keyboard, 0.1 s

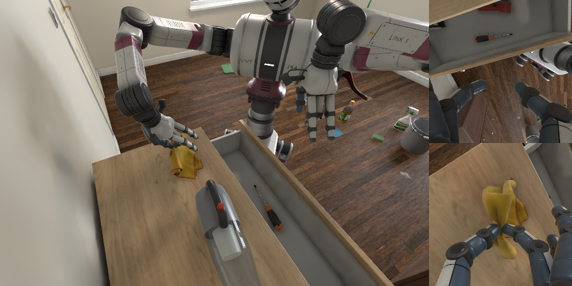R -141 538 502, 24 94 23, 97 -23 -6, 0, tips 0 -10 145, 23 78 145, 0 8 147, -23 77 145. L 249 381 473, 0 100 0, -11 0 99, 40, tips 0 30 145, 23 -101 131, 0 -28 146, -23 -101 131. Camera 826, 0 73 69, 100 0 0

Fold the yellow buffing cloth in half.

R> a10 f10 w1 k1 l3
